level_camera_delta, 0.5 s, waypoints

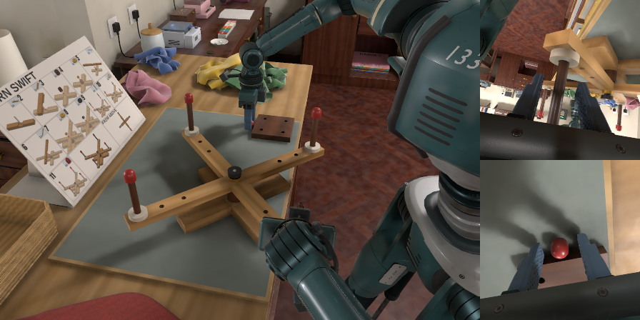R 29 616 1033, -1 100 -1, 22 1 97, 44. L 100 509 482, 16 62 77, -98 1 19, 42. Base. Camera 645, 0 59 80, 100 0 0

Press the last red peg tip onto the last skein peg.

R500507500501500500460 L501501509500500500460
